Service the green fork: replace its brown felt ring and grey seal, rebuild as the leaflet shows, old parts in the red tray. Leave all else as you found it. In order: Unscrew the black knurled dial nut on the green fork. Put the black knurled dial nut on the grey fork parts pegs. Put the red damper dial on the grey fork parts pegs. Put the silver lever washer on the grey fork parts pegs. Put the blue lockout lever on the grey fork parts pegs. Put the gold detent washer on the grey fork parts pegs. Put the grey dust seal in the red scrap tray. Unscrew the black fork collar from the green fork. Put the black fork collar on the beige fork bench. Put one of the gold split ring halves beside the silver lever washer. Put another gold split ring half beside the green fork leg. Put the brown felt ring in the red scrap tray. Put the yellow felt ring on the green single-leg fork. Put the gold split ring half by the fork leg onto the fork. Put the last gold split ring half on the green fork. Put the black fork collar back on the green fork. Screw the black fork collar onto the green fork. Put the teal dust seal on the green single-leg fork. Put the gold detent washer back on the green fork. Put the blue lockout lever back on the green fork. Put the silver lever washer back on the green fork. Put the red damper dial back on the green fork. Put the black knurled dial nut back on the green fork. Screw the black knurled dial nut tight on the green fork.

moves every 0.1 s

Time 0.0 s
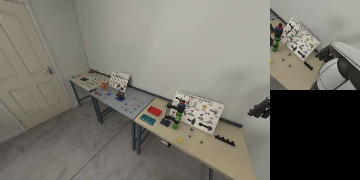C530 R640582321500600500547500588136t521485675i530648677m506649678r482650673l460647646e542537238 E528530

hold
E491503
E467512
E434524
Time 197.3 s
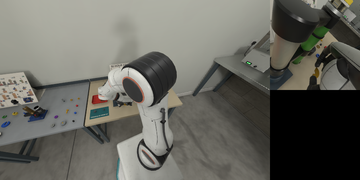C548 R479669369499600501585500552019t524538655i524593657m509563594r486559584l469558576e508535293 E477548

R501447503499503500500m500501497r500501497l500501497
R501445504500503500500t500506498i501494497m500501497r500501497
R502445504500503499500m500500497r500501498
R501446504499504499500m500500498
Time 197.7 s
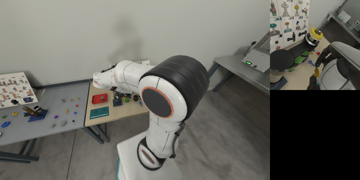C548 R479645370499600501587500548020t524538655i525593656m509564590r486560580l469559573e517532284 E477548

R501446504499504499500r500501499
R501447503499503499500
R501445504500503500500
R501447505500503500500
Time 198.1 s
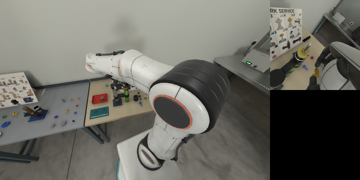C548 R479621372499600500590501544020t524538655i525593656m509564589r486561580l469559573e521532280 E477548

R501449510500503499500
R502454515499503499500
R502468525499503499500
R503485532
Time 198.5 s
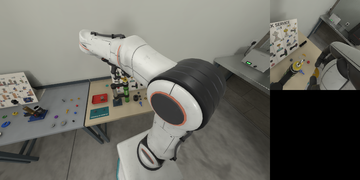C548 R479602378499600500592501540020t524538655i525593656m509564589r486561580l469559573e519532283 E477548

R503503532500501500500
R503516526501501500500
R502525514501501500500
R501528504
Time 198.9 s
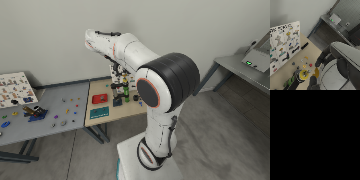C548 R480608389500600499592501538020t524538655i525593656m509564589r486561580l469559573e514533290 E477548

R501524500
R501518499
R501509499
Ri500495498l500500499
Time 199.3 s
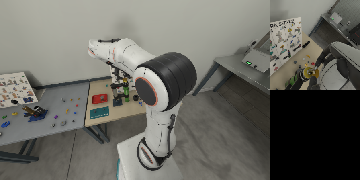C548 R480616389500600500592500539020t524538655i525593656m509564589r486561580l469559573e514533291 E477548

Rt500505498i500496499
Rt500503499i500498500m500500501l501500501
R501500500m500499503r500499502l501499502
R501503501i501497499m500499504r500499503l501499503
